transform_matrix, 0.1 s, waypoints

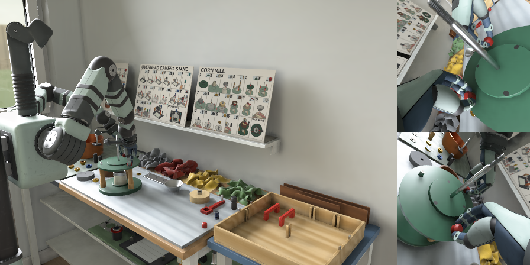R 456 -2 153, 0 0 -100, 69 73 0, 12, tips 12 26 104, 20 50 105, 5 49 106, -8 36 47. L 513 121 152, 0 0 -100, -57 82 0, 11, tips 13 -27 104, 21 -51 105, 4 -51 105, -9 -36 47. Base. Camera -375 -1211 657, 70 66 -25, 68 -73 -1
right matrix: -0.728 0.686 0.003 0.456 0.686 0.728 0.001 -0.002 -0.001 0.003 -1.000 0.153; gripper: 0.012; thumb: 0.012 0.026 0.104; index: 0.020 0.050 0.105; middle: 0.005 0.049 0.106; ring: -0.008 0.036 0.047
left matrix: -0.819 -0.574 0.002 0.513 -0.574 0.819 0.003 0.121 -0.003 0.001 -1.000 0.152; gripper: 0.011; thumb: 0.013 -0.027 0.104; index: 0.021 -0.051 0.105; middle: 0.004 -0.051 0.105; ring: -0.009 -0.036 0.047
base: 0.000 0.000 0.000

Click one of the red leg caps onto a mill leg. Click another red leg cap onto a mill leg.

right matrix: -0.728 0.685 0.003 0.456 0.685 0.728 0.001 -0.002 -0.002 0.003 -1.000 0.154; gripper: 0.000; thumb: 0.013 0.030 0.103; index: 0.019 0.048 0.104; middle: 0.005 0.048 0.105; ring: -0.008 0.034 0.048
left matrix: -0.813 -0.582 -0.001 0.514 -0.582 0.813 -0.003 0.121 0.002 -0.002 -1.000 0.152; gripper: 0.000; thumb: 0.013 -0.032 0.103; index: 0.020 -0.049 0.105; middle: 0.004 -0.049 0.105; ring: -0.008 -0.035 0.048
